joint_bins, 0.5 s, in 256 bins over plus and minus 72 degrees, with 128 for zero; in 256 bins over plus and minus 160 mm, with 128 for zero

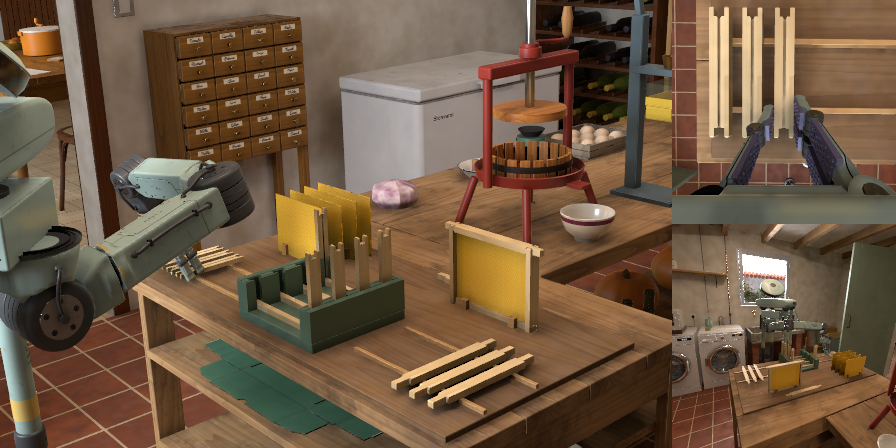R joints -45 105 -97 93 -100 84 96, 290 616 858, 30 29 -91, 68 -73 0, 23. Torso joints 613. Base. Camera 782 -1308 1583, -8 95 -31, 100 7 -5

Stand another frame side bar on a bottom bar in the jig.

137 132 140 128 139 132 127 1 128 128 128 128
